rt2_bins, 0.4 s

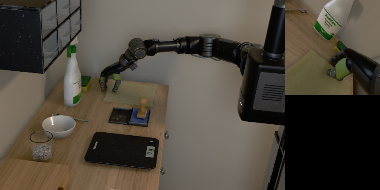R 615 -245 17, 0 0 -100, 100 -4 0, 28, tips 17 30 113, 25 75 114, 7 73 115, -11 73 112, -28 76 99. Camera 365 1188 713, 7 -89 -44, -99 -11 6

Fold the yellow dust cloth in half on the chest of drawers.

0 126 128 127 128 128 128 178 128 131 128 128 127 128 128 124 127 128 124 128 128 125 128
